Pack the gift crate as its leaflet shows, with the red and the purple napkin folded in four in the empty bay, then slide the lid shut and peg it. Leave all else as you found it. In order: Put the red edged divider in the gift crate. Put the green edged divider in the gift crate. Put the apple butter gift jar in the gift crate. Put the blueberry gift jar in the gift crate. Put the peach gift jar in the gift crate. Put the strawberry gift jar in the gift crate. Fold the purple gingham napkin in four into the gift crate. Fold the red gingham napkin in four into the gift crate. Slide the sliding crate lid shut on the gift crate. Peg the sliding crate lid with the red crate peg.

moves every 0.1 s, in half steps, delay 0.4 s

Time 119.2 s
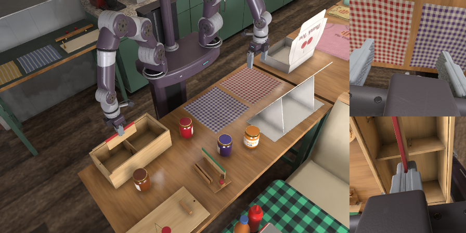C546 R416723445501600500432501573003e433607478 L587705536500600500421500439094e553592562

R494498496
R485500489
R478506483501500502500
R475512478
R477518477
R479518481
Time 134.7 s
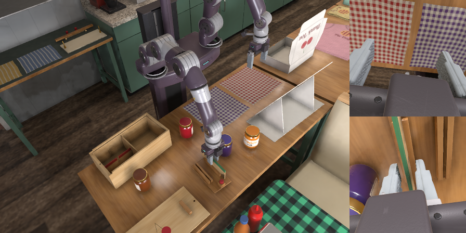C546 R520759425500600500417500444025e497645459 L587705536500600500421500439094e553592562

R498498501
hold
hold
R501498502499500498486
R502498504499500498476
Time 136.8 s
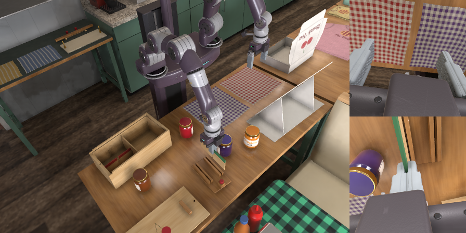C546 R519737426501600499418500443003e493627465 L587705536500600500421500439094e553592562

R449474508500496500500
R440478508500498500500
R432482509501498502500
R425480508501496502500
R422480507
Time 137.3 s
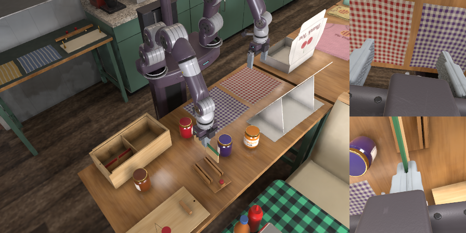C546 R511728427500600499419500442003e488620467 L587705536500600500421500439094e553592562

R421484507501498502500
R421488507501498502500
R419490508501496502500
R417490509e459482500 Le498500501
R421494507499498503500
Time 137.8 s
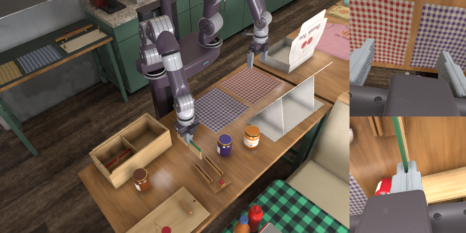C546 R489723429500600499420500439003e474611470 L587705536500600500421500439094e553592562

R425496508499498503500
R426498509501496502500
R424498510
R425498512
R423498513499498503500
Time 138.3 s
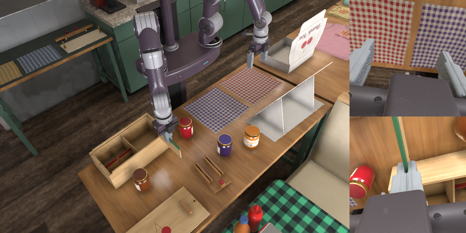C546 R468721431500600499422500437003e463607471 L587705536500600500421500439094e553593562

R423500513
R424500515501498502500
R426500516500498500500
R429500517500498500500
R429500512501498502500
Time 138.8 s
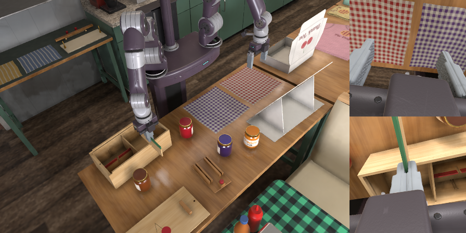C546 R447721434500600499424499436003e451606473 L587705536500600500421500439094e553593562

R428500509501498502500
R429500506501498502500
R430502503499498503500
R434502504499496503500
R442502501
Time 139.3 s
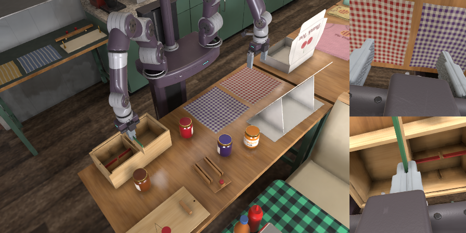C546 R429722437501600500425500434003e442606474 L587705536500600500421500439094e553593562

R448512496
R456522493
R471524493
R484518494
R492508497
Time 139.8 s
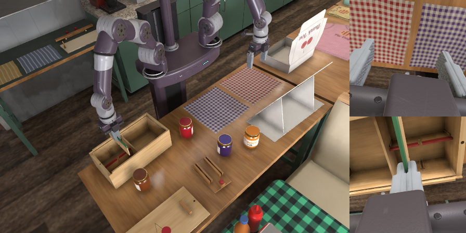C546 R411723437500600499426500432003e432609475 L587705536500600500421500439094e553593562

hold
hold
R503498503
hold
R501498502
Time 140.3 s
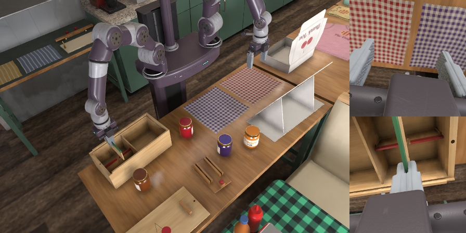C546 R405728435500600499426499432003e427614471 L587705536500600500421500439094e553593562

R500498500
R500500500
R500502500502498499500
R500502500
R500500500
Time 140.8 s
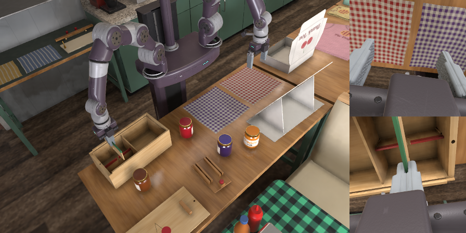C546 R405728435499600499426499432003e427614471 L587705536500600500421500439094e553593562

hold
R501498502
hold
hold
hold
hold
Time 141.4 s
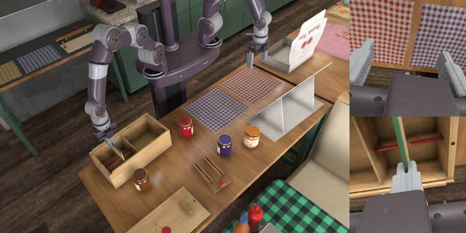C546 R405729435500600500427500432003e427615470 L587705536500600500421500439094e553593562

R502496504
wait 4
R499500503499502498500
hold
hold
R499502503
R501506502
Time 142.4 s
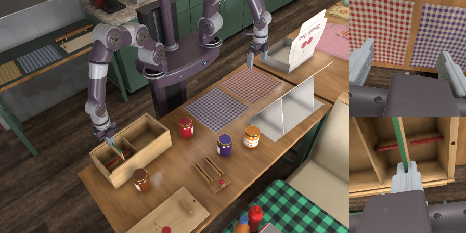C546 R405728435500600500427500432003e426615471 L587705536500600500421500439094e553593562

R501506502
R501506502
hold
R501500502
hold
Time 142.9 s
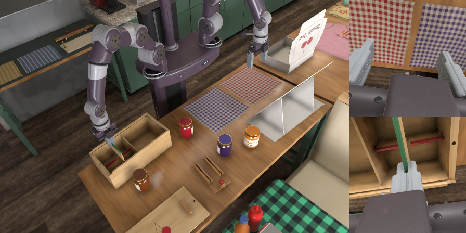C546 R405730435501600500426501432003e426616470 L587705536500600500421500439094e553593562

hold
R501500502
R503504501
R503510503
R502516504
R502516504
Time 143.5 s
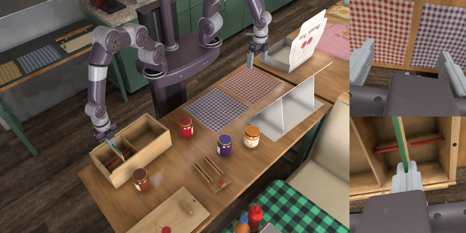C546 R405731435501600500426501432003e426617470 L587705536500600500421500439094e553593562

R501516502
R501516502
R501516502
R501516502
R501516502
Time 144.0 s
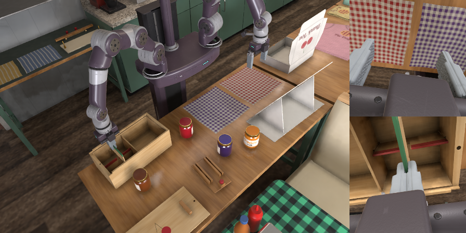C546 R405735435501600500426501432003e425619468 L587705536500600500421500439094e553593562

R501510502
R501506502
hold
hold
hold
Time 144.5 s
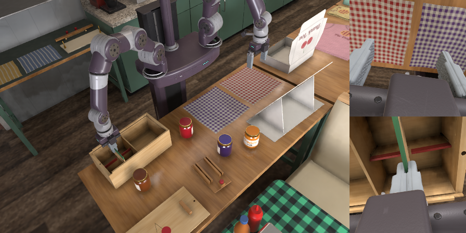C546 R405740435501600500426501432003e424623466 L587705536500600500421500439094e553593562

R501498502
R500500500498498501500
R500502500
R501504502
R501506502
R501508502
R501510502
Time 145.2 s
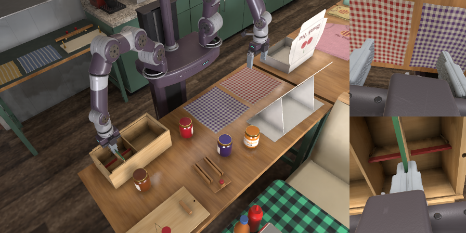C546 R405741435500600499427500432003e423624466 L587705536500600500421500439094e553593562

R501508502
R501504502
hold
hold
hold
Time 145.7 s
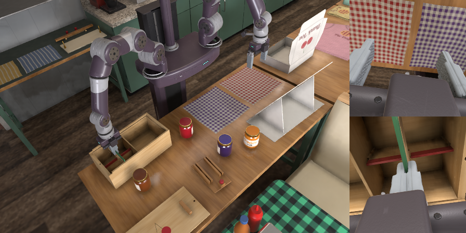C546 R405744435500600499427500432003e423626465 L587705536500600500421500439094e553593562

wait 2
R502500504501502502500
R501502502
R501506502500500500500
R501506502
R501506502
R501504502
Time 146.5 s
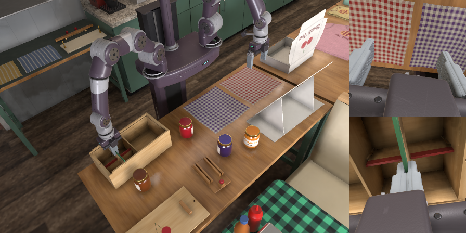C546 R405745435500600500426500432003e423626464 L587705536500600500421500439094e553593562

R501502502
hold
hold
R499500503
R500504504
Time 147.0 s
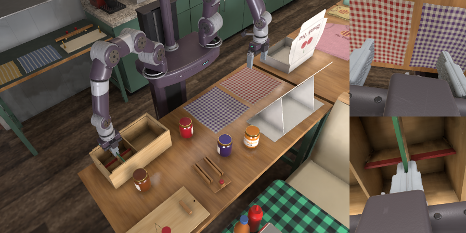C546 R405747435500600500427500432003e422628464 L587705536500600500421500439094e553593562

R502510504
R501514502
R501516502
R501514502
R501512502
R502512504
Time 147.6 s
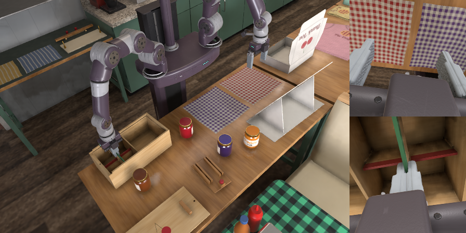C546 R405749435500600500427500432003e422630463 L587705536500600500421500439094e553593562

R501508502
R501502502500500500514
R501498502500500500506
hold
hold
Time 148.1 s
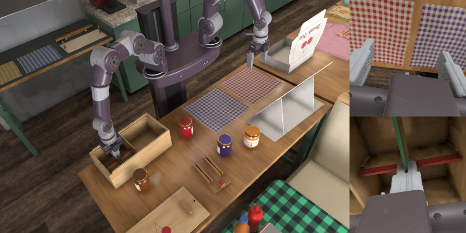C546 R405753435500600500427500432003e421633462 L587705536500600500421500439094e553593562

R501498502500500500510
hold
hold
R502498504
hold
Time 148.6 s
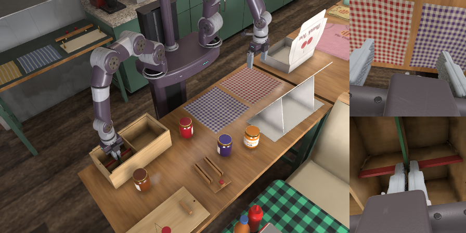C546 R405753435500600500427500432008e421633461 L587705536500600500421500439094e553593562

hold
hold
R501484502500502500504
R501468502
R503454501500504500500
R505446502499506498510
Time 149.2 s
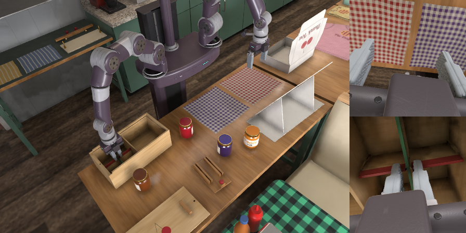C546 R405753435500600500427500432018e421633461 L587705536500600500421500439094e553593562

R507450497499512498500
R509458490500518500515
R520464476500524500500
R535464466500528500515
R544474460502528499500
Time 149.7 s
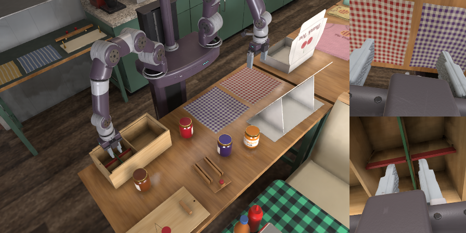C546 R406743435500600500424500436032e424624465 L587705536500600500421500439094e553593562

R546484459502528499509
R545492462499528498500
R542496461497528499507
R542500461499528498500
R542506461500526500507
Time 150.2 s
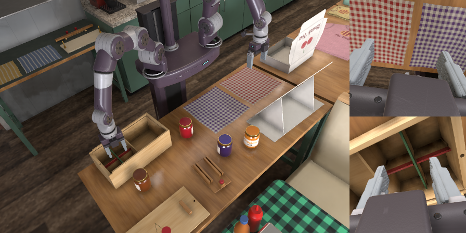C546 R414735426500600500410500456072e432621463 L587705536500600500421500439094e553593562

R543510462500526500500
R542514465497528499506
R541520468497526499500
R541522470499522498500
R532516478500516500500
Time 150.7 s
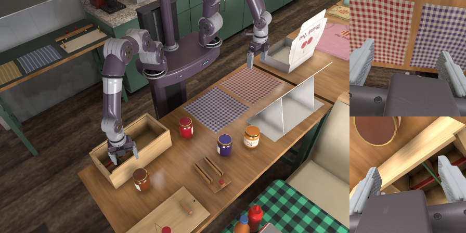C546 R426735415500600501402500482085e439625457 L587705536500600500421500439094e553593562

R521510487498510501500
R508504494497506499500
R503500501
hold
hold
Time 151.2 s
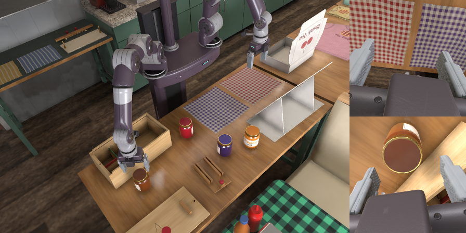C546 R436741406500600501400500503091e444632452 L587705536500600500421500439094e553593562

R501502502
R501506502
R501512502
R499516503500500500495
R500518500
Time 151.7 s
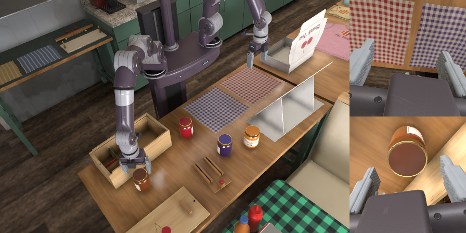C546 R437741405501600500400501504091e444632451 L587705536500600500421500439094e553593562

R501518502498498501497
R501518502
R503516501501500502500
R503512501
R501508502
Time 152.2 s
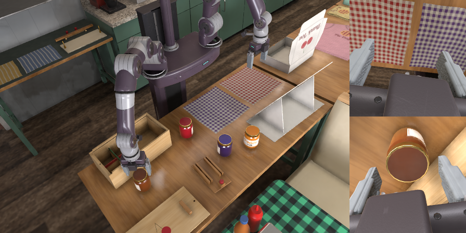C546 R437746405501600500400501504083e444636450 L587705536500600500421500439094e553593562

hold
hold
R501498502500500500475
R501498502
hold
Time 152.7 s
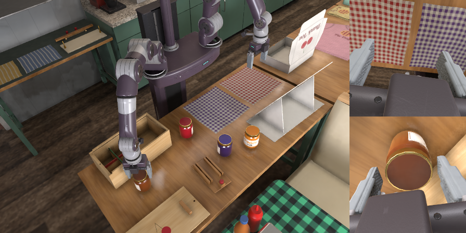C546 R437750405500600500400500504083e444639449 L587705536500600500421500439094e553593562

hold
hold
R502498504498500501490
hold
hold
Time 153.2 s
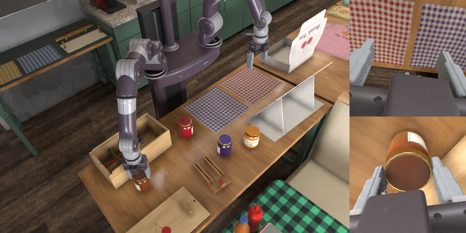C546 R437750405500600500400500504067e444639449 L587705536500600500421500439094e553593562

hold
R499488503499500498500
R499474503
R499452503
R500440504
R500434504
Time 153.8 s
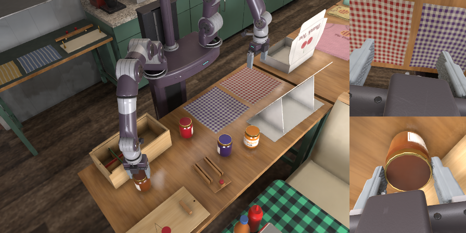C546 R437750405499600500400499504067e445639449 L587705536500600500421500439094e553593562

R499434503
R498428501
R498424501
R495422504
R493428509
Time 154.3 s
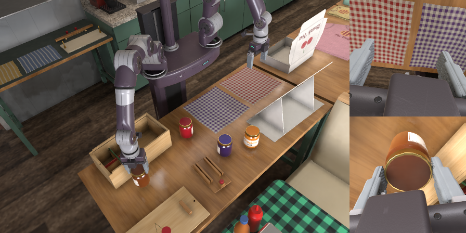C546 R437737405500600500400500504067e445628454 L587705536500600500421500439094e553593562

R491446515
R489464520
R482476529
R477482542
R470486558
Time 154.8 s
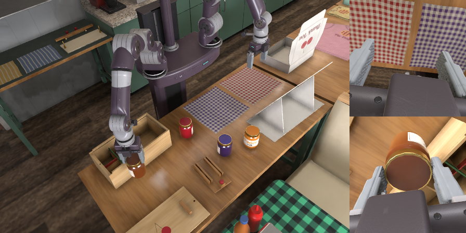C546 R436719406500600499400500504067e445617461 L587705536500600500421500439094e553593562

R466488569
R466490569
R465494567
R468502557
R472510547
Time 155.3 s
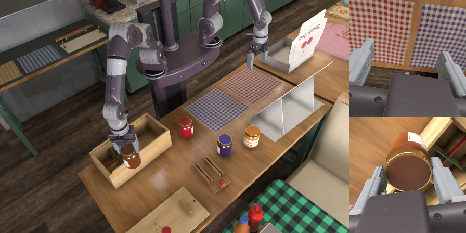C546 R429715417500600499400500504067e442609469 L587705536500600500421500439094e553593562

R480510530
R486508519
R494502511
hold
hold
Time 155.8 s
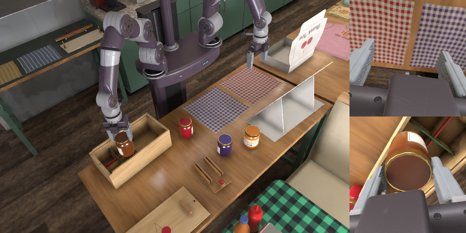C546 R421716432500600499400500504067e438606475 L587705536500600500421500439094e553593562

R503502503
R505510502
R505520502
R503526503
R504532505
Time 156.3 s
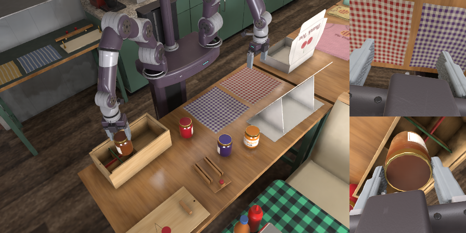C546 R419717434500600500400500504067e437607475 L587705536500600500421500439094e553593562

R504534505503498501500
R503532503
R503532503500500500500
R502532506
R500532506
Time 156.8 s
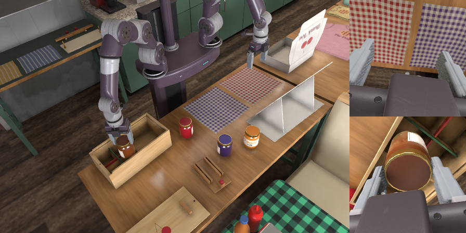C546 R420727434500600501400500503067e436612470 L587705536500600500421500439094e553593562

R498532505
R498530505
R497528503
R497526503
R499520503
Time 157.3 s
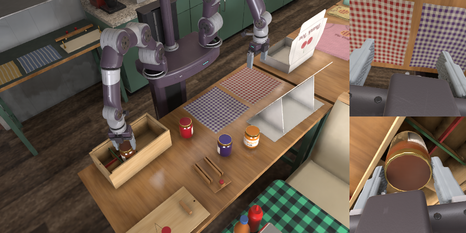C546 R420737434500600501400500503067e434619466 L587705536500600500421500439094e553593562

R501508502
R502500504
hold
hold
R499498503
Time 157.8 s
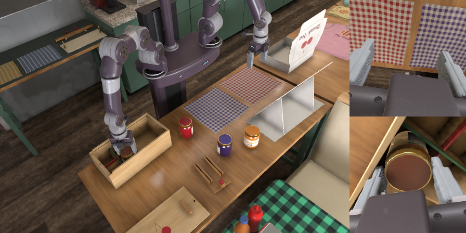C546 R420744434500600501400500503067e432624463 L587705536500600500421500439094e553593562

R496502502
R496504500
R497506499
R498508501
R499510503
R500506504
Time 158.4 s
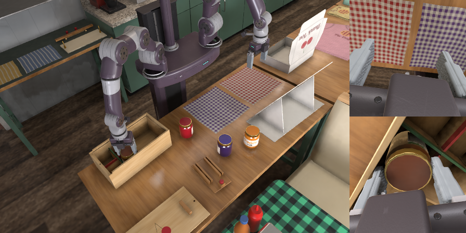C546 R419745434500600501400500503067e432625462 L587705536500600500421500439094e553593562

R502504504
hold
R501502502
hold
hold
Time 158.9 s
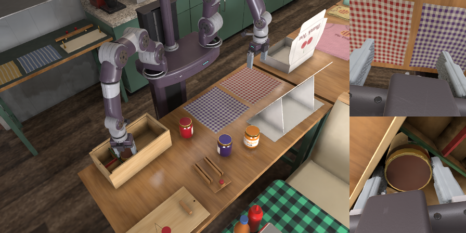C546 R419749434500600500400500503067e431628461 L587705536500600500421500439094e553593562

R501504502500500500514
R502504504500500500505
R502502504
R501498502
R502488504
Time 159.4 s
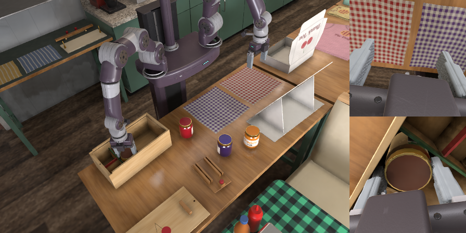C546 R419749434500600500400500503068e430628461 L587705536500600500421500439094e553593562

R502476504
R502468504
R502466504
R501470502
R498472501
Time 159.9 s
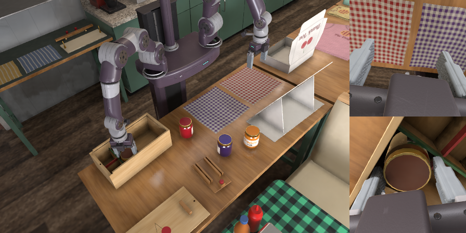C546 R419748434500600500400500503072e431626462 L587705536500600500421500439094e553593562

R499482503
hold
hold
R512484502498500501503
R528468504498500501508
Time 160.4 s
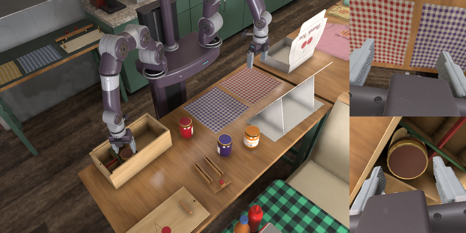C546 R419740434500600500400500503072e432621465 L587705536500600500421500439094e553593562

R546460507
R561460507
R570474507
R576492509502500499503
R577498509
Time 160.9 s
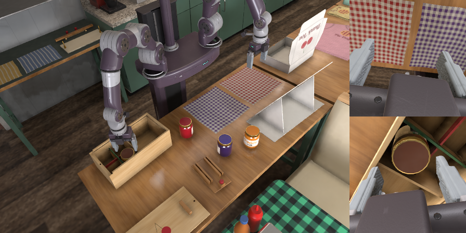C546 R423735434499600500400499503080e437616467 L586705536500600500421500439094e553593562

R579498508
R583500513
R587500516499500498503
R589500517
R591500514
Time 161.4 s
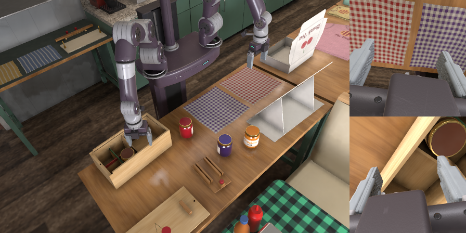C546 R443731436499600500400499503083e450612468 L587705536500600500421500439094e553593562

R592502513e556498498 Le498500501
R593502515
R594502517
R593502515501500497504
R591504516
